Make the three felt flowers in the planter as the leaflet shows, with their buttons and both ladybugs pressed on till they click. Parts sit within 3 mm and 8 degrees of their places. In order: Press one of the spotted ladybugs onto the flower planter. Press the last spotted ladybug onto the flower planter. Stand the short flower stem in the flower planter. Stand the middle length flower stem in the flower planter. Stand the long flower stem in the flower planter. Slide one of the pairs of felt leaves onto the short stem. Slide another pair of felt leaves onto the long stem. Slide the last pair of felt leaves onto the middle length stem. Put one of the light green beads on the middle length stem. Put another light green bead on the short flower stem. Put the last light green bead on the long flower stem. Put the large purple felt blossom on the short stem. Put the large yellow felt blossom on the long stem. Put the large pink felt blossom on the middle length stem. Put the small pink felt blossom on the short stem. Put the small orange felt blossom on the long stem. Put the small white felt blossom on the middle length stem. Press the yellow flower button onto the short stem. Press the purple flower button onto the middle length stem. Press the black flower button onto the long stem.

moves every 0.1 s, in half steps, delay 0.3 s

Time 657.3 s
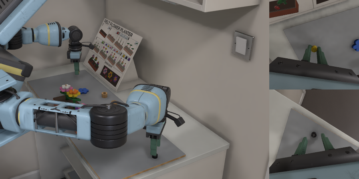C526 R520685509500600500472500404048e485618442 L424684681500600500505500400020e356625644

R500500500 L510422455500492500500
L517438434500488500500
L518462416500486502500
L515482407498484502500e492486503
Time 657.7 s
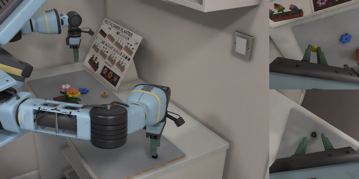C526 R520685509500600500472500404048e485618442 L425664678500600500506500400020e356615644

L515494403498484500500
L517498403498482500500
L519502404498482500500
L521500404498484500500e517494492
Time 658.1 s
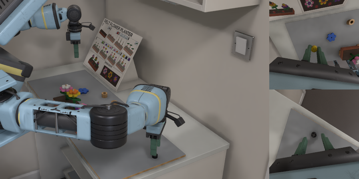C526 R520685509500600500472500404048e485618442 L428655661500600501516501401020e354611644

L519500404500484500500
L520500402500484500500
Re500502498 L518500401498484500500e530492484
L518498401498482500500
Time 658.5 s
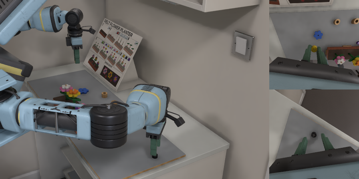C526 R520685509500600500472500404048e485617442 L432655641500600500529500404020e356610643

L520498402500482500500
L524498402500484500500
L522502402498484500500e549490468
L521502404498484500500
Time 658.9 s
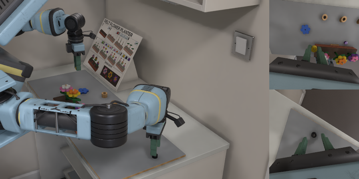C526 R520685509500600500472500404048e485618442 L436655619500600500541500409020e362608640

L521500406500484500500
L521502406500482500500
L521500404500482500500
L519502404498484500500e550488448
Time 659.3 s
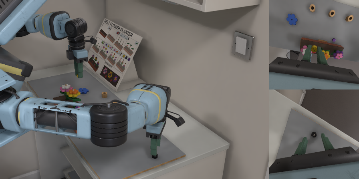C526 R520685509500600500472500404048e485617442 L441655598500600500552500415020e372606633

L519504406498484500500
L518506414500484500500
L515518433500488498500
L508536459500494498500
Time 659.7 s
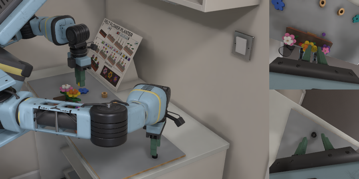C526 R520685509500600500472500404048e485617442 L445655577500600500563500422020e384605623

L501540480
L499532494
L498524500
L500518502
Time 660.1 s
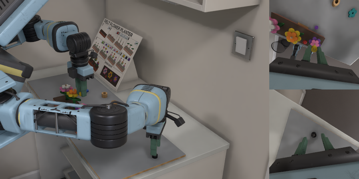C526 R520685509500600500472500404048e485618442 L448659562500600500569500428020e391606614

L502512500
L502510500
L500506500
hold
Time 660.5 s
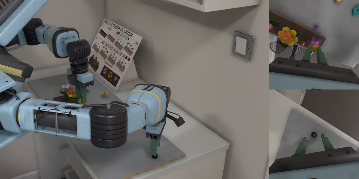C526 R520685509500600500472500404048e485618442 L448665562500600500569500428020e392609614

hold
L500502500
L498504500
L498504500
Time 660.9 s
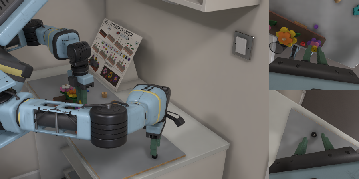C526 R520685509500600500472500404048e485618442 L448666562500600500569500428020e392610614

L500504500
L500504500
L500506500
L500506500
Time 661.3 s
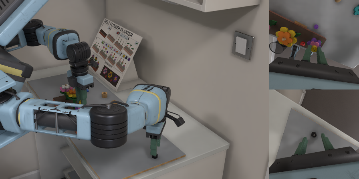C526 R520685509500600500472500404048e485618442 L448667562500600500569500428020e392610614

L500504500
L500504500
L500504500
hold
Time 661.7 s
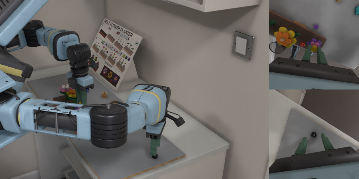C526 R520685509500600500472500404048e485618442 L448668562500600500569500428020e392611615

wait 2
L502504500
L502506502
L500508500
L500510500
L500512500e500500500
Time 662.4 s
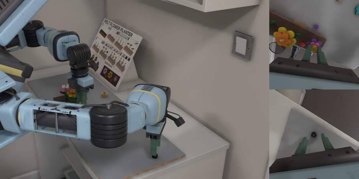C526 R520685509500600500472500404048e485618442 L448669562500600500569500428020e392611615

L500514500
L500518502
L500520502
hold
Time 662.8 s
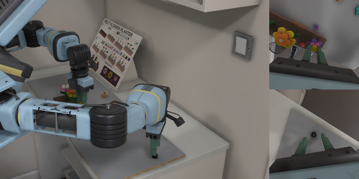C526 R520685509500600500472500404048e485618442 L448669562500600500569500428020e392611614

L500522500
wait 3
L500518502
L500512502
L500506502
L500502500
L500498500
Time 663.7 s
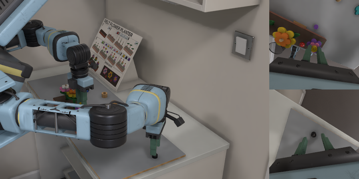C526 R520685509500600500472500404048e485618442 L448669561501600500569500428020e392611614

L500496500
L500494500
L500494500
hold
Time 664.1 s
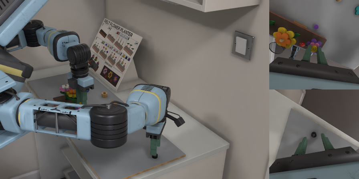C526 R520685509500600500472500404048e485618442 L448669562500600500569500428020e392611614

hold
hold
L500502500
L500504500
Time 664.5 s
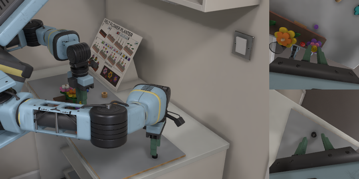C526 R520685509500600500472500404048e485618442 L448668562500600500569500428020e392610614

L500506500
hold
L500504500
L500504500
hold
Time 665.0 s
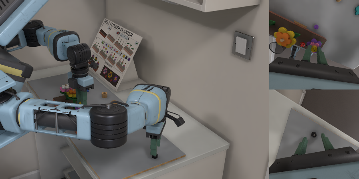C526 R520685509500600500472500404048e485618442 L448669562500600500569500428020e392611614

hold
hold
L500502500500498500520
hold
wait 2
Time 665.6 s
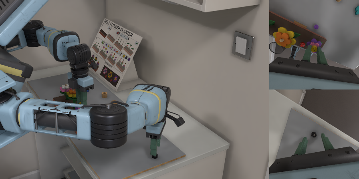C526 R520685509500600500472500404048e485618442 L448669562500600500569500428020e392611615

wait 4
L500488500
L502476502500502502500
L511470512497508504500
L520472519493514507500
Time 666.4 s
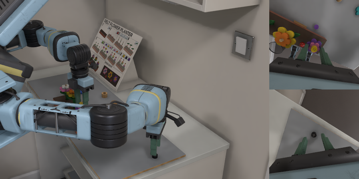C526 R520685509500600500472500404048e485618442 L448669562500600500570500428040e392611615

L530484530490520511500
L536500535490524513500e512510484
Re500502502 L535516539490526515500
L533526537490526515500
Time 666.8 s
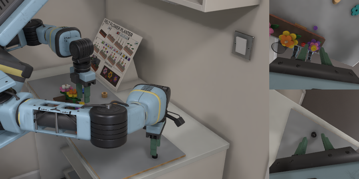C526 R520685509500600500472500404048e485618442 L450663564497600498566500425040e392610614

L523550525494518511500
L509562509497510504500
L500564502
L498556502
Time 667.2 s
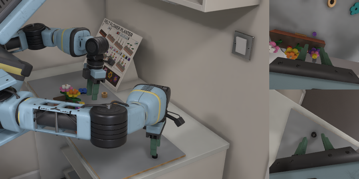C526 R520685509500600500472500404048e485618442 L458666572485599491551500414040e396614609

L498546500
L498534500
L498524500e500506500
L500518500
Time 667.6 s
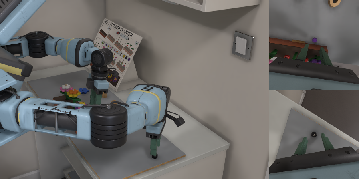C526 R520685509500600500472500404048e485618442 L459679573483598491547500412040e397622608

L500512498
L500510498
L500504500
hold
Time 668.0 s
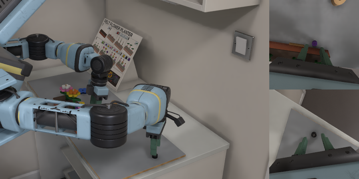C526 R520685509500600500472500404048e485617442 L459685573483598491547500412040e397624608

hold
hold
Re500510498 L500506500500500500492
L500512500
L500518500
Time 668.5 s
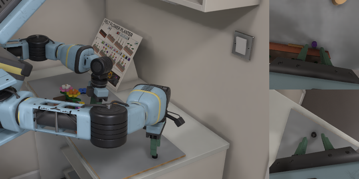C526 R520685509500600500472500404048e485618442 L458686573483598491547500412040e397625608

L502516498
L500518498
L500514500
L500512502
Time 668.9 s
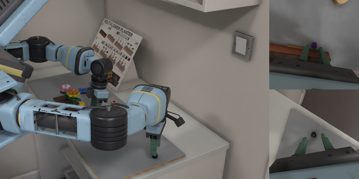C526 R520685509500600500472500404048e485619441 L459688573484598491547500412032e397627608

L500508502
L500504500
hold
hold
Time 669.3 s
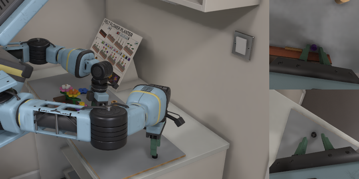C526 R520685509500600500472500404048e485619441 L459692573483598491547500412032e397629608

hold
L500500500500500500468
hold
hold
hold
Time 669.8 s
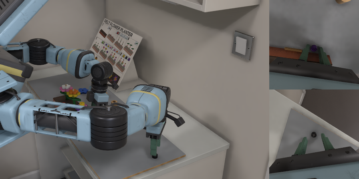C526 R520685509500600500472500404048e485619441 L459692573483598491547500412031e397629608

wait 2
L500490500
L500478500
L500462502
L500448502
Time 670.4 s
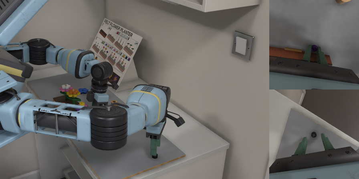C526 R520685509500600500472500404048e485619441 L459692573483598491547500412020e397629608

L502430502
L502420500
L504414503e503450494
L502412502
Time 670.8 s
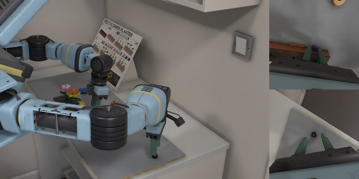C526 R520685509500600500472500404048e485619441 L459682573484598491547500412020e397625609

L497414506
L486422510500496502500
L466446526500490502500
L446472539500486500500e451478564
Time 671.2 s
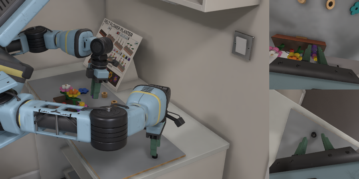C526 R520685509500600500472500404048e485619441 L459664574484598491547500412020e397616608

L433490547500482500500
L431496549500482502500
L430500551500482502500
L430502553500482502500
